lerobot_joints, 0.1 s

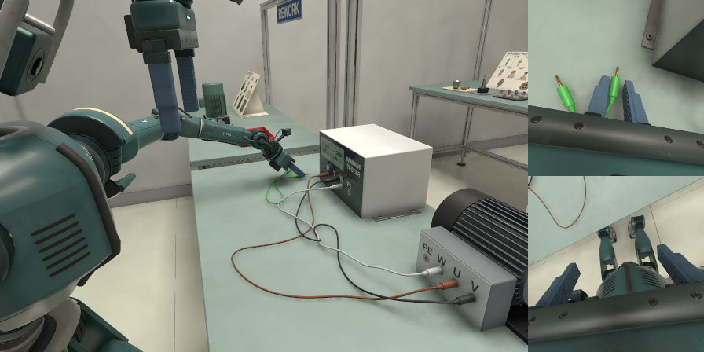R joints 148 13 -96 89 -33 98 -103, 288 5 392, 0 0 -100, 0 -100 0, 110. L joints 76 82 -97 64 -79 26 -5, 510 693 20, 67 22 -71, 30 -95 -1, 20. Torso joints 356. Base. Camera 391 -424 469, -1 93 -38, 100 -2 -6
{"right_j1.pos": 148.3, "right_j2.pos": 13.1, "right_j3.pos": -96.3, "right_j4.pos": 89.3, "right_j5.pos": -33.3, "right_j6.pos": 98.2, "right_j7.pos": -102.7, "right_grip.pos": 100, "left_j1.pos": 75.9, "left_j2.pos": 82.3, "left_j3.pos": -96.6, "left_j4.pos": 63.7, "left_j5.pos": -79.4, "left_j6.pos": 25.9, "left_j7.pos": -4.6, "left_grip.pos": 19, "t1.pos": 355.9, "forward.pos": 0.0, "left.pos": 0.0, "turn_left.pos": 0.0}

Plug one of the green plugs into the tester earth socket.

{"right_j1.pos": 148.3, "right_j2.pos": 13.1, "right_j3.pos": -96.3, "right_j4.pos": 89.4, "right_j5.pos": -33.3, "right_j6.pos": 98.2, "right_j7.pos": -102.7, "right_grip.pos": 100, "left_j1.pos": 75.3, "left_j2.pos": 82.0, "left_j3.pos": -96.7, "left_j4.pos": 63.4, "left_j5.pos": -78.9, "left_j6.pos": 25.2, "left_j7.pos": -4.9, "left_grip.pos": 19, "t1.pos": 355.9, "forward.pos": 0.0, "left.pos": 0.0, "turn_left.pos": 0.0}
